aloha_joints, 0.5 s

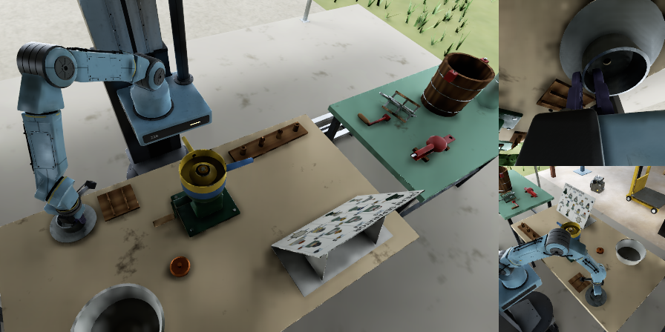R joints 53 50 10 101 -24 35 -4, 423 -380 43, 0 0 -100, -62 -78 0, 15. Torso joints 455. Base. Camera 1032 -191 973, -48 36 -80, 50 86 9
[0.933, 0.876, 0.178, 1.765, -0.422, 0.608, -0.073, 0.21, 0.455, 0.000, 0.000, 0.000]

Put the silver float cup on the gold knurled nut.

[0.934, 0.876, 0.178, 1.764, -0.422, 0.609, -0.074, 0.00, 0.455, 0.000, 0.000, 0.000]
